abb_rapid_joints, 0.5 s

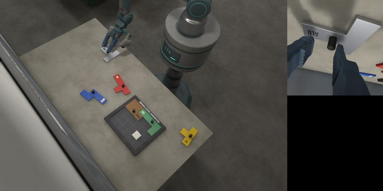R joints 56 60 121 -59 -40 1, 413 -327 41, 63 4 -77, -3 100 3, 40. Torso joints 334. Base. Camera 878 430 1103, -35 -29 -89, -74 67 7
MoveAbsJ [56.1,59.7,121.3,-58.8,-39.8,1.2], vmax, fine, tool0;
g_MoveTo 40.0;
Set_torso [333.8];
Set_base [0.0,0.0,0.0];

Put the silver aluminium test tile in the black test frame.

MoveAbsJ [55.0,61.3,119.7,-57.3,-39.5,1.3], vmax, fine, tool0;
